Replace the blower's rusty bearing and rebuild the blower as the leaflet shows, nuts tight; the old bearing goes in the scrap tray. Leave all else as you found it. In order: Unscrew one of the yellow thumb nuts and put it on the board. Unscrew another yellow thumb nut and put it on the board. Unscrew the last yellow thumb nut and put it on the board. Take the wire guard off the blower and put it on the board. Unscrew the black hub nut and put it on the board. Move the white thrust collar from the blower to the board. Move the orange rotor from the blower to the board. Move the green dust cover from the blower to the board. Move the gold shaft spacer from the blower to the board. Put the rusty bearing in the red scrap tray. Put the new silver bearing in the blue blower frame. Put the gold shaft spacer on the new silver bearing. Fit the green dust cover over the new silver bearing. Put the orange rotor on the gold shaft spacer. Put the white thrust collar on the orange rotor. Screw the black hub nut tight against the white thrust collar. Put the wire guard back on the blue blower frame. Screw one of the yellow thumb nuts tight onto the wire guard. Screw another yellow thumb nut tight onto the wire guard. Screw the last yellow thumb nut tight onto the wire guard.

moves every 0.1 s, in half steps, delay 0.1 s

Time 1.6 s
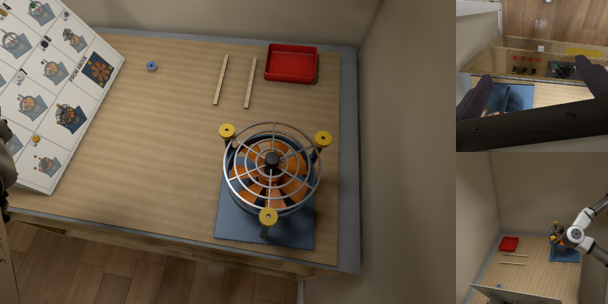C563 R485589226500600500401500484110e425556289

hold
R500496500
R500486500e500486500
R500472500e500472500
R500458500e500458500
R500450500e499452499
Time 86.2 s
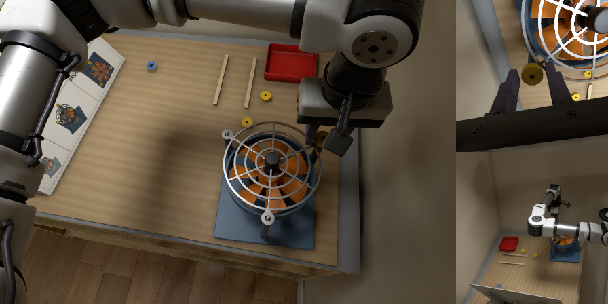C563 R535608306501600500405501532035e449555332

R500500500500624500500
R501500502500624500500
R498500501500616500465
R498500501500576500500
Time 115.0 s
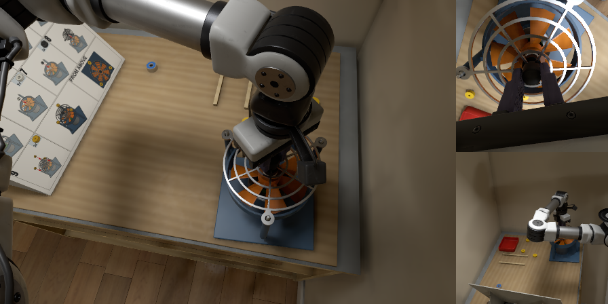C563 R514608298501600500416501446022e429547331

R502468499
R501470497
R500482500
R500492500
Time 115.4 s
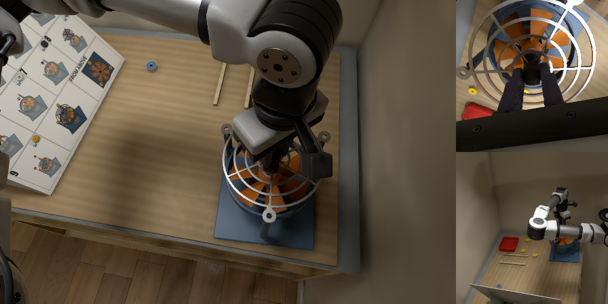C563 R514602298501600500416501446022e429545330

hold
hold
R479498513
R453496529
R424492549
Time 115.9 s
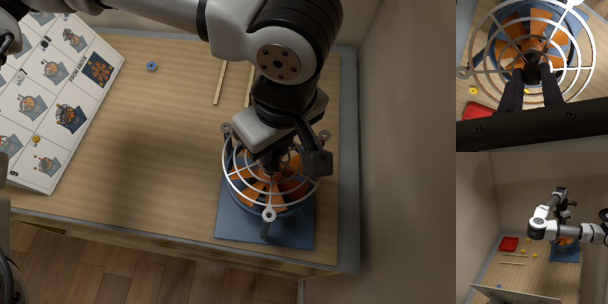C563 R511602299501600500416501446022e424545329

R406492561
R396490568
R393488570501500502500
R391488570e389518446
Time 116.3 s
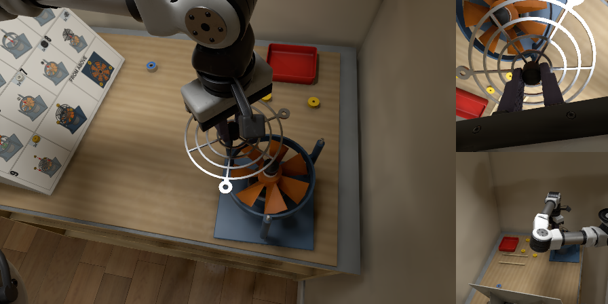C563 R492600312501600500416501446022e399548322

R394492569e401524444
R407506563
R423524553
R441556539
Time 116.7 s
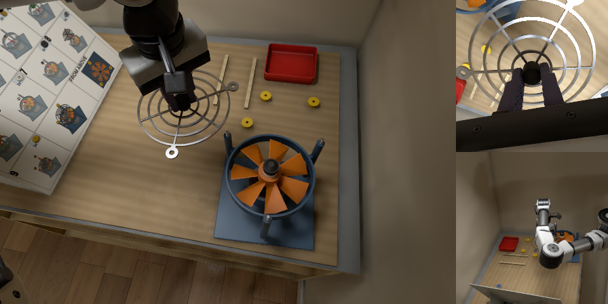C563 R471601326501600500416501446022e382553312

R456586525
R475610513
R487622504
R494628500
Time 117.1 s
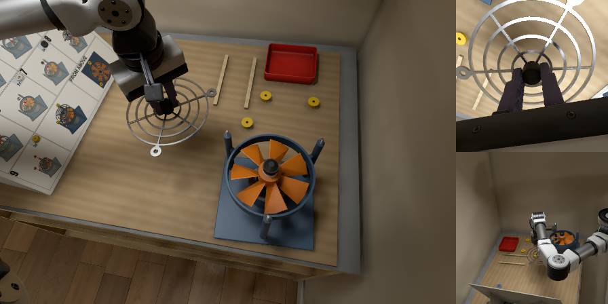C563 R464618330500600500416500446022e377564308

R496624501
R498604501e503558495
R500580500
R503552501
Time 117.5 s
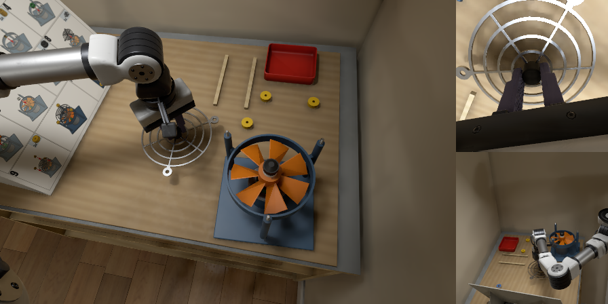C563 R464644330500600500416500446022e377575307

R503532501500500500522
R502514499
R500504500
hold
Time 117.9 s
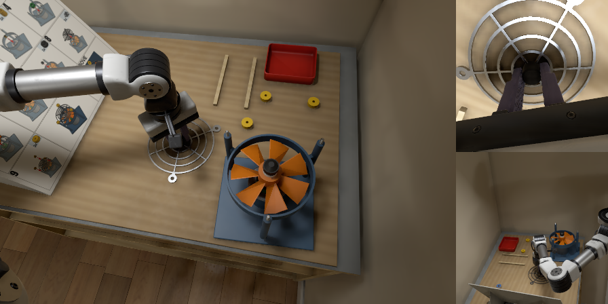C563 R464648330500600500416500446034e377577307

hold
hold
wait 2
R500472500500506500500
R502438499500518500500
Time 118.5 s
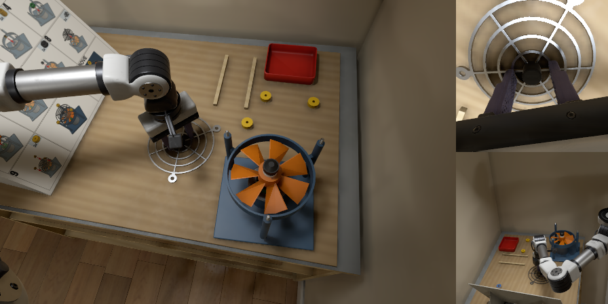C563 R464648330500600500416500446044e377576307

R504402499500544500500
R510380492500570500500e501436508
R521374487500584500500
R536380475500586500500
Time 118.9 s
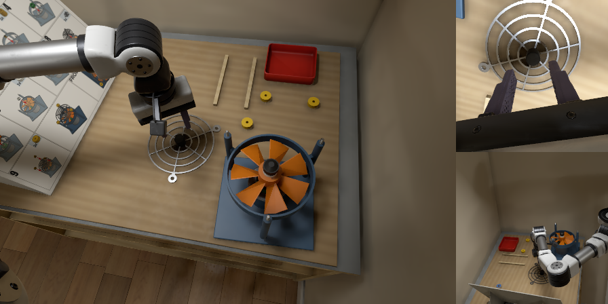C563 R465627329501600500402501478044e378564309

R554394465500584500500
R568408458498582501500
R584430449498582501500
R599450442498582501500
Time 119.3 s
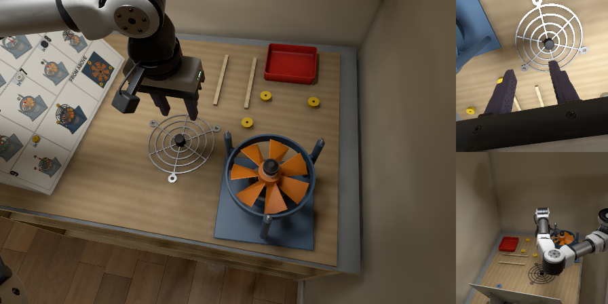C563 R477606322500600500407500536044e389554317

R608472432500586500500
R613490428500586500500
R612508426500586500500
R607518428500582500500
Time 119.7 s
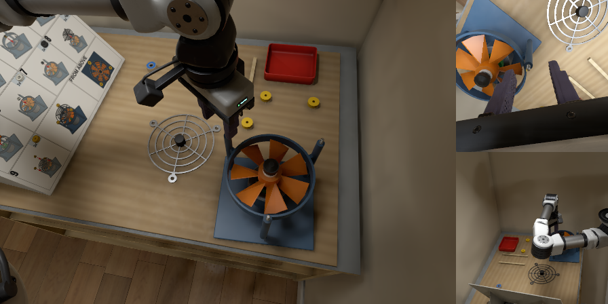C563 R498601308500600500443500582044e414552328

R582522443499568498500
R556520460499548498500
R527512480499524498500
hold
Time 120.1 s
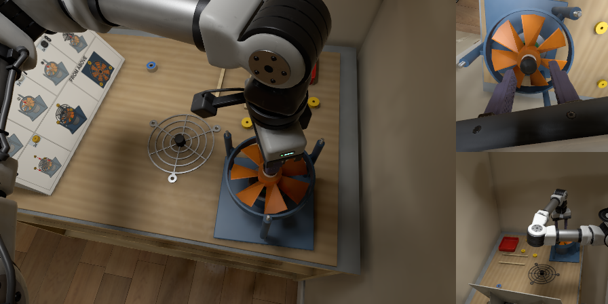C563 R513605298500600500483500599044e431554332

hold
R500500500500500500500
R500500500
R501512502500502500500
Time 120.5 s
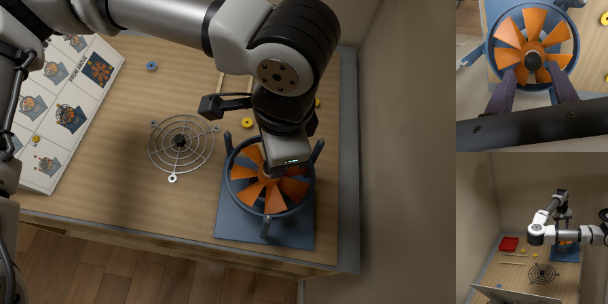C563 R514606297500600500484500599044e431554332

R499530504500504500500
R499542504
R499542504500502500500
R499530503
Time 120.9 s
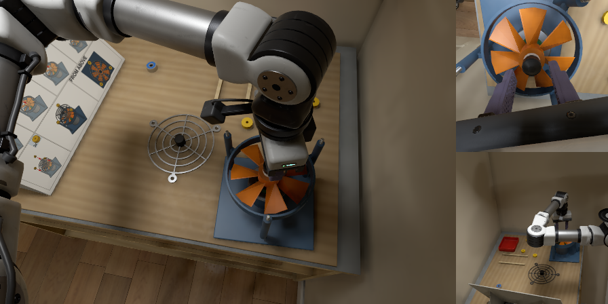C563 R514612298500600500486500599044e430558332

R500514500
R500504500
R500500500
R500500500500500500460
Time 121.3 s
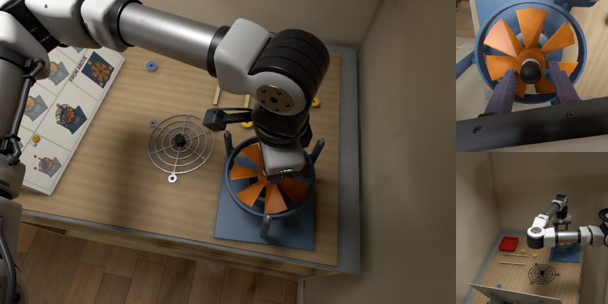C563 R514615298500600500487500599044e430559332

R500500500500500500460
R500500500500500500460
hold
hold
R500500500500500500470
